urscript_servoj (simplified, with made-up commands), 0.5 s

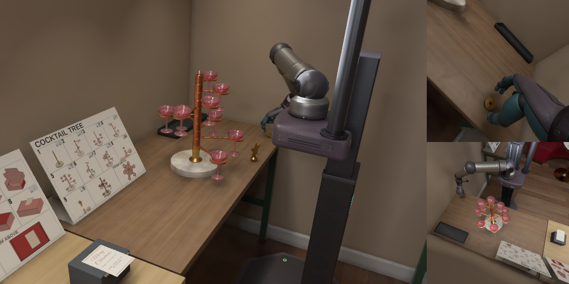R joints 55 83 -37 65 87 71 -134, 310 -498 43, 0 1 -100, 97 25 0, 54, tips 15 13 125, 24 81 126, 6 81 125, -10 40 66, -21 39 60. Torso joints 783. Base. Camera -151 1326 775, 37 -84 -41, -90 -42 6
servoj([0.9662, 1.4407, -0.6401, 1.1343, 1.5209, 1.2353, -2.3467])
rq_move(112)
set_thumb([0.015, 0.013, 0.125])
set_index([0.024, 0.081, 0.126])
set_middle([0.006, 0.081, 0.125])
set_ring([-0.010, 0.040, 0.066])
set_little([-0.021, 0.039, 0.060])
set_torso([0.783])
set_base([0.000, 0.000, 0.0000])

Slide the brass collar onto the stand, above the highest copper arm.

servoj([0.9816, 1.4907, -0.6183, 1.0951, 1.5310, 1.2090, -2.3570])
rq_move(113)
set_thumb([0.015, 0.012, 0.125])
set_middle([0.006, 0.082, 0.125])
set_base([0.000, 0.000, 0.0005])
